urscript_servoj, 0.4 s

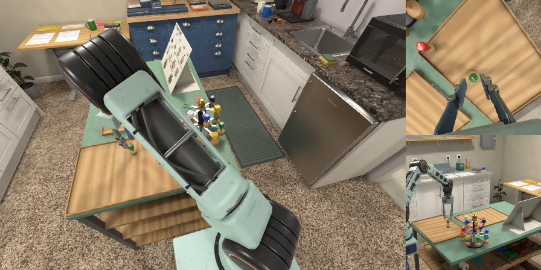R joints -41 48 -17 80 15 55 139, 534 301 105, 0 0 -100, -88 47 0, 40. Torso joints 431. Base. Head -15 50. Camera -5 115 703, 62 -17 -77, -26 -97 0
servoj([-0.7201, 0.8404, -0.2903, 1.3892, 0.2655, 0.9554, 2.4224])
rq_move(182)
set_torso([0.431])
set_base([0.000, 0.000, 0.0000])
set_head([-0.2614, 0.8720])

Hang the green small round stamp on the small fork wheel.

servoj([-0.7111, 0.8733, -0.2806, 1.4071, 0.2819, 0.8993, 2.4130])
set_head([-0.2601, 0.8712])
